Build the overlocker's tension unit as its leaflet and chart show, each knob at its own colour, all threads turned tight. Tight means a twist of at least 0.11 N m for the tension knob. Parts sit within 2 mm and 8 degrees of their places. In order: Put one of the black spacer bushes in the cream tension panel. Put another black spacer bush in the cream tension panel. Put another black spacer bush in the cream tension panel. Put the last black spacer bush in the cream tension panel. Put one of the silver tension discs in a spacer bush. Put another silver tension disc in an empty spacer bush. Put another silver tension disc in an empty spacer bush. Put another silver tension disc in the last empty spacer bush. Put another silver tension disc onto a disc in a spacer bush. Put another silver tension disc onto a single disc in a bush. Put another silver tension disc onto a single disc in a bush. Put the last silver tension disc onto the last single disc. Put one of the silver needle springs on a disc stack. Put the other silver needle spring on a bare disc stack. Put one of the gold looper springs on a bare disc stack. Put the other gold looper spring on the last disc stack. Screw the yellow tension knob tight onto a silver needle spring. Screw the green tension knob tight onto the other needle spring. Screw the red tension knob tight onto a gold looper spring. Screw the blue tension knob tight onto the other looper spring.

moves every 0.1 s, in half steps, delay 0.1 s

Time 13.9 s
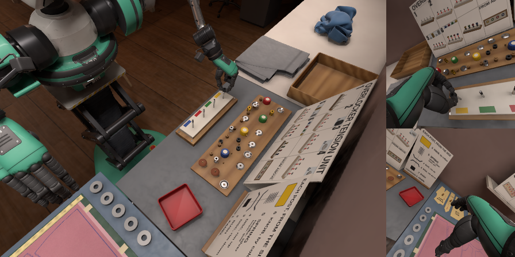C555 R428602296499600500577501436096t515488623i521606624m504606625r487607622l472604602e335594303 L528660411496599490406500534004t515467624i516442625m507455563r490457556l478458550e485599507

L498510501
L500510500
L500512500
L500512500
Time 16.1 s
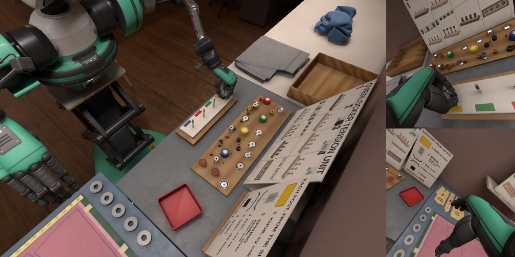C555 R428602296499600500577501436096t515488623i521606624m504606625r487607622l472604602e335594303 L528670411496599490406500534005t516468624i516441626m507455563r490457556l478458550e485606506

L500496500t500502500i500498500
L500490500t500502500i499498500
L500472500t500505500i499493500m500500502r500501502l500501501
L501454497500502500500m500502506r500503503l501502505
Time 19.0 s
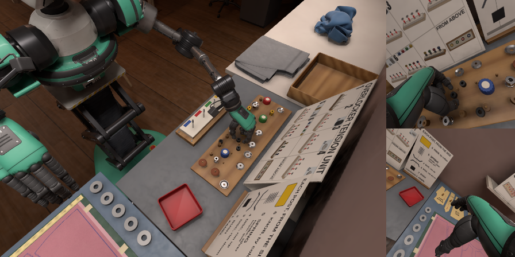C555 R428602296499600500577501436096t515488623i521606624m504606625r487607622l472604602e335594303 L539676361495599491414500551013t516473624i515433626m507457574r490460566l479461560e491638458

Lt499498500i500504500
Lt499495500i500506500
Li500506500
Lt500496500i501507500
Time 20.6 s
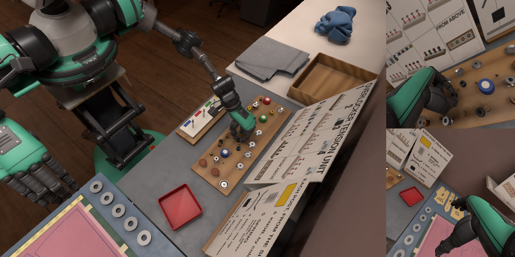C555 R428602296499600500577501436096t515488623i521606624m504606625r487607622l472604602e335594303 L539676361495599491414500551004t515468624i516442626m507456566r490459559l479460554e491638458

L501480502m500500501
L498462505
L489446520
L478436537
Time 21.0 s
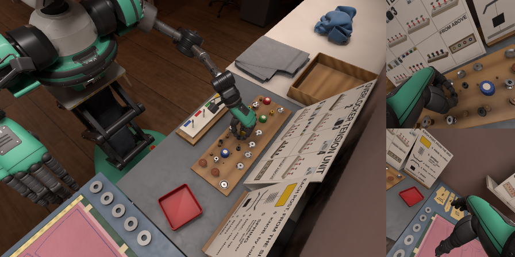C555 R428602296499600501577501436096t515488623i521606624m504606625r487607622l472604602e335594303 L537667364495599491414500551004t515468624i516441626m507456567r490459559l479459554e493637460

L467442557t501495499r499500501
L458452571t501494499i501506498r499500500
L452464580t501493498i501508497m500500499r500499499l500500499
L451474582t501492498m500499498r500499498e491468594
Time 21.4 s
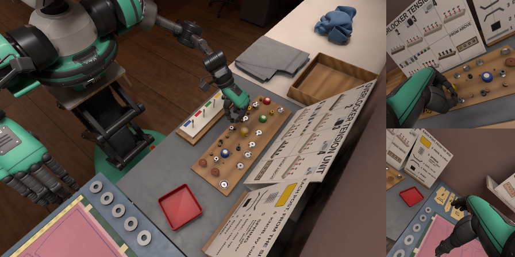C555 R428602296499600501577501436096t515488623i521606624m504606625r487607622l472604602e335594303 L528657379495599490414501550004t515468624i516442625m507456567r490458559l478459554e492633475

L450484585t501490497i501509497m500500497r500499498l500499498
L452490584501500502500t501489497i501509497m500500497r500499498l500499498
L459494570t502489497m500499498r500499498
L468498554m500499498
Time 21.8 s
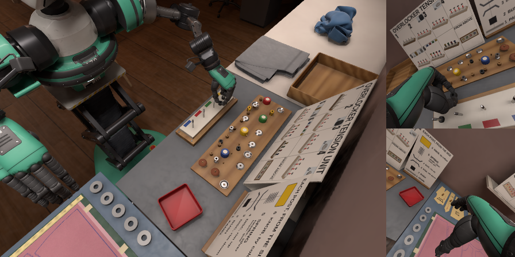C555 R428602296499600501577501436096t515488623i521606624m504606625r487607622l472604602e335595303 L520655394496599490414501550004t515467624i516442625m507455564r490457557l478458552e488623495

L479500532
L488502518t501491498i501508498
Lt501494499i501505499m500500501
L499500503t501496499i501504499m500501502r500501502l501501501
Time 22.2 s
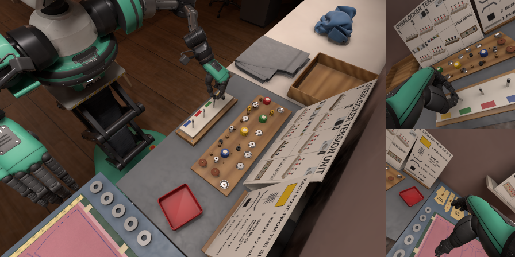C555 R428602296499600501577501436096t515488623i521606624m504606625r487607622l472604602e335595303 L517656399495599491414500550004t515467624i516441626m507455563r490457556l478458551e487616501

Lm499501503l501501502
Lm499501503r500501503
Ll500500502
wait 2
L500502500
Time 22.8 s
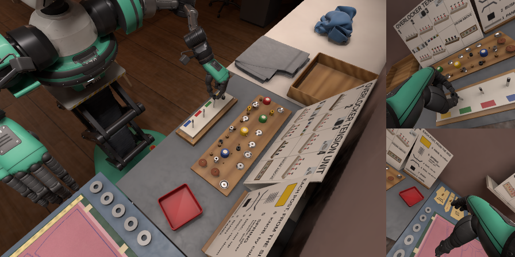C555 R428602296499600500577501436096t515488623i521606624m504606625r487607622l472604602e335595303 L517655399495599491414500550004t515468624i516441626m506456567r490459560l478459554e487616501

L500504500
L500506500
L502508499
L502508499
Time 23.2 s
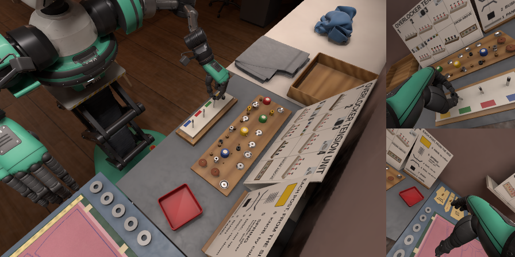C555 R428602296499600500577501436096t515488623i521606624m504606625r487607622l472604602e335595303 L517657399494599491414500550004t515468624i516441626m506456567r490459560l478459554e487617501

L500506500
L500506500
L500510500
L498512501
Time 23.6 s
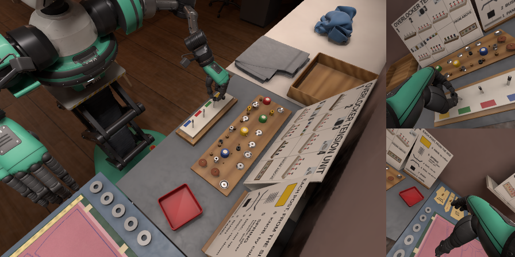C555 R428602296499600500577501436096t515488623i521606624m504606625r487607622l472604602e335595303 L517659399495599491414500550004t515468624i516441626m506456567r490459560l478459554e486617501

L498512501
L500510500
L500510500
L500512500
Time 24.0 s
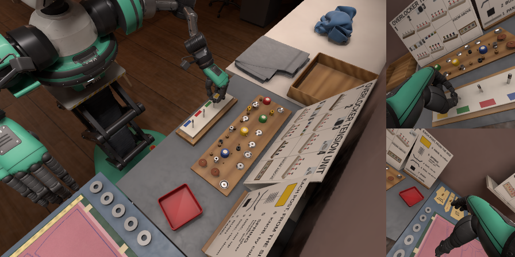C555 R428602296499600500577501436096t515488623i521606624m504606625r487607622l472604602e335595303 L517661399495599491414500550004t515468624i516441626m506456567r490459560l478459554e486618501

L500512500
L500510500
L500510500
L500510500
